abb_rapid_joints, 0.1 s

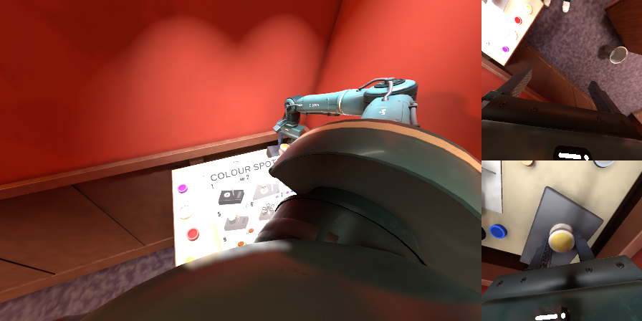R joints 68 93 -93 75 -83 67 -111, 302 -655 100, -2 -1 -100, 100 2 -2, 46. L joints 128 34 -94 86 -59 109 -124, 434 165 490, 0 0 -100, 0 100 0, 110. Torso joints 503. Base. Head -50 44. Camera 82 -63 585, 46 -55 -70, -77 -64 0
T_ROB_R: MoveAbsJ [68.1,92.9,-93.2,74.7,-82.8,67.0,-111.0], vmax, fine, tool0;
T_ROB_R: g_MoveTo 45.5;
T_ROB_L: MoveAbsJ [127.8,34.3,-94.1,85.9,-59.2,108.9,-124.3], vmax, fine, tool0;
T_ROB_L: g_MoveTo 110.0;
Set_torso [503.3];
Set_base [0.0,0.0,0.0];
Set_head [-50.0,44.2];

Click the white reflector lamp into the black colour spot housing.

T_ROB_R: g_MoveTo 59.5;
Set_base [0.0,0.1,0.0];
